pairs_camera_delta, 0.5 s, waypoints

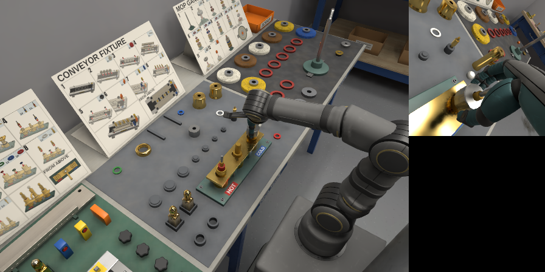R 153 -22 973, 0 70 72, 31 -68 66, 43, tips 13 12 105, 20 67 105, 5 67 106. Base. Camera 779, -1 -69 -72

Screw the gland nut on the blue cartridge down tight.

position x=+1 y=-1 z=-1 rotation rx=-0.1 ry=-51.7 rz=-53.1 grip=+1 thumb thumb_x=+0 thumb_y=+0 thumb_z=+0 index index_x=+0 index_y=+0 index_z=+0 middle middle_x=+0 middle_y=+0 middle_z=+0 | base forward=+0 left=+0 turn_left=+0.0
